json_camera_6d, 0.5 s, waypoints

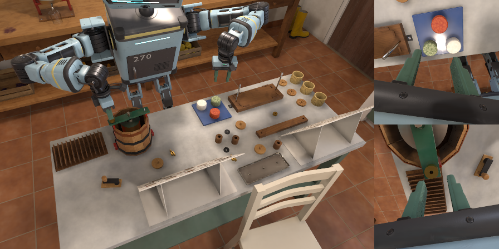R -336 -47 1094, -3 63 77, 50 68 -54, 33. L 169 -223 1247, -3 63 78, -100 -1 -3, 47. Base. Camera 1094, 3 -63 -78
{"right": {"position": [-0.336, -0.047, 1.094], "rotation": [0.868, -0.370, 0.332, 0.496, 0.679, -0.541], "gripper": 0.033}, "left": {"position": [0.169, -0.223, 1.247], "rotation": [0.011, 0.778, -0.628, -1.000, -0.010, -0.030], "gripper": 0.047}, "base": [0.000, 0.000, 0.000]}

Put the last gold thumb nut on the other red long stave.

{"right": {"position": [-0.339, -0.058, 1.057], "rotation": [0.866, -0.372, 0.334, 0.499, 0.680, -0.538], "gripper": 0.033}, "left": {"position": [0.289, -0.186, 1.300], "rotation": [0.166, 0.768, -0.618, -0.986, 0.112, -0.125], "gripper": 0.038}, "base": [0.001, -0.001, 0.000]}
